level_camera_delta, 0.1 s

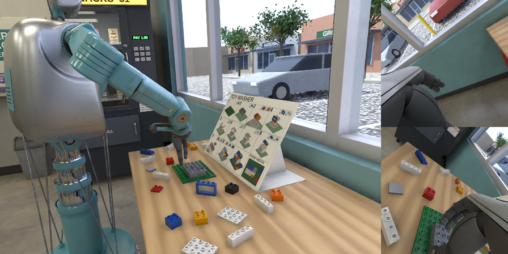R -54 319 828, 0 100 -1, 6 1 100, 43, tips 15 18 124, 21 76 126, 4 77 125. L -327 142 1307, 0 100 0, -73 0 -68, 96, tips 15 12 123, 21 -106 124, 4 -106 125. Base. Camera 385, -2 24 97, 100 7 0

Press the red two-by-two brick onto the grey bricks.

R459499498501533501503t500498500i500502500m500500500 L500500500 B500500500
